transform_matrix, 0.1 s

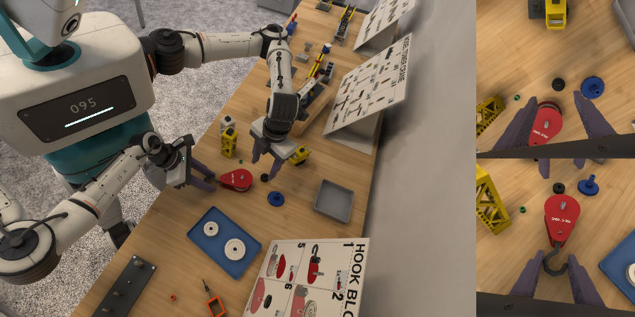R 297 207 19, 33 51 -80, 84 -54 0, 42. L 377 353 79, 0 0 -100, 100 4 0, 64. Base. Camera 617 3 725, -40 39 -83, 61 79 8
right matrix: 0.431 0.841 0.326 0.297 0.668 -0.540 0.511 0.207 0.606 -0.003 -0.795 0.019; gripper: 0.042
left matrix: -0.045 0.999 0.000 0.377 0.999 0.045 -0.001 0.353 -0.001 0.000 -1.000 0.079; gripper: 0.064
base: 0.000 0.000 0.000

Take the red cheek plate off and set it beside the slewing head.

right matrix: 0.433 0.840 0.327 0.297 0.667 -0.542 0.511 0.207 0.606 -0.003 -0.795 0.020; gripper: 0.034
left matrix: 0.077 0.997 0.000 0.373 0.997 -0.077 0.000 0.342 0.000 0.000 -1.000 0.080; gripper: 0.067
